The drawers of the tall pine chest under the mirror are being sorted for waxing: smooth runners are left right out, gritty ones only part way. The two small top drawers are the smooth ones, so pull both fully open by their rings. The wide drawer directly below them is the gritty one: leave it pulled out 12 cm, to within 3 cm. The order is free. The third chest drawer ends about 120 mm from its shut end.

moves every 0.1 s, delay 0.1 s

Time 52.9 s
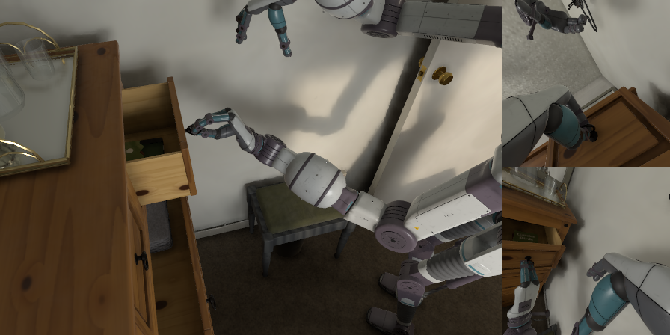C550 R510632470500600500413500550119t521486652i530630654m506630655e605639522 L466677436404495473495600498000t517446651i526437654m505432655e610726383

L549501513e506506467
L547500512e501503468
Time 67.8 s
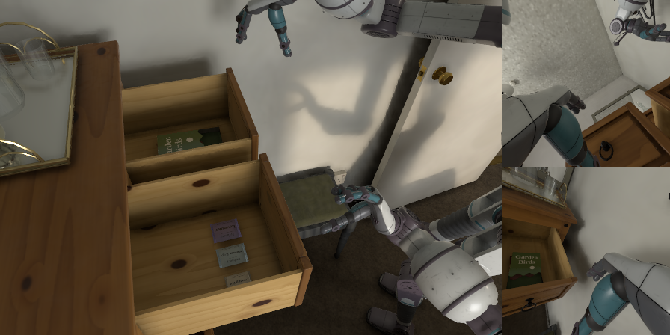C550 R510631470500600500413500550119t521486652i530630654m506630655e605639522 L549677365404495473495600499119t521514652i530371654m506370655e655698277

hold
hold
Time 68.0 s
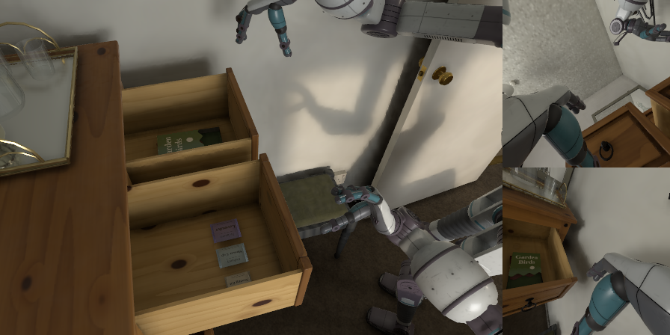C550 R510631470500600500413500550119t521486652i530630654m506630655e605639522 L549677365404495473495600499119t521514652i530371654m506370655e655698277

hold
hold
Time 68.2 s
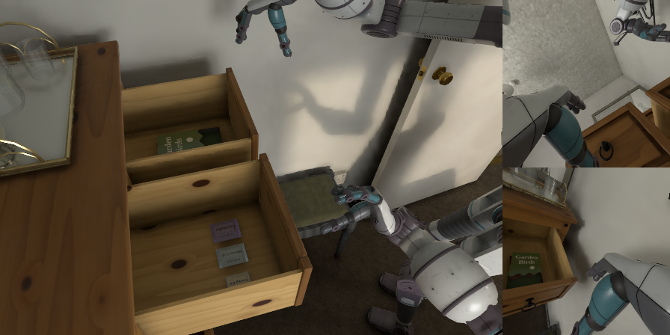C550 R510631470500600500413500550119t521486652i530630654m506630655e605639522 L549677365404495473495600499119t521514652i530371654m506370655e655698277

hold
hold
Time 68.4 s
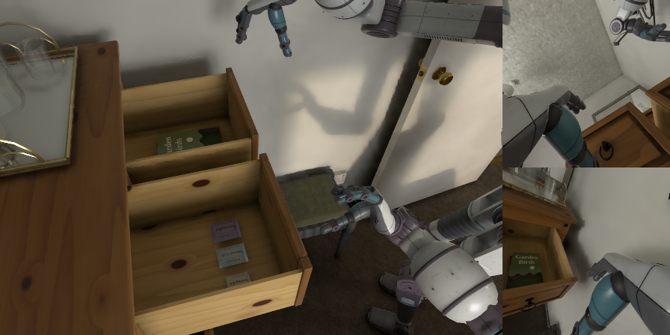C550 R510631470500600500413500550119t521486652i530630654m506630655e605639522 L549677365404495473495600499119t521514652i530371654m506370655e655698277

done
